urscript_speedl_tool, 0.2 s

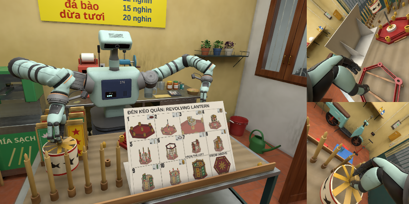R -303 325 530, 0 100 0, 4 0 -100, 9, tips 12 29 104, 18 50 105, 3 50 104. L 285 324 957, 0 100 0, 21 0 98, 40, tips 13 -13 104, 18 -66 105, 4 -66 105. Base. Camera 510, 1 33 94, 100 -3 0

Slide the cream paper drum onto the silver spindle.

speedl(in_tool([0.009, -0.011, -0.156, 0.00, 0.00, -0.02]), a=5) # right
rq_move(255) # right
set_thumb([0.000, 0.000, 0.000]) # right
set_index([0.000, 0.000, 0.000]) # right
set_middle([0.000, 0.000, 0.000]) # right
speedl(in_tool([0.000, 0.000, 0.000, 0.00, 0.00, 0.00]), a=5) # left
rq_move(127) # left
set_thumb([0.000, 0.000, 0.000]) # left
set_index([0.000, 0.000, 0.000]) # left
set_middle([0.000, 0.000, 0.000]) # left
set_base([0.000, 0.000, 0.00])
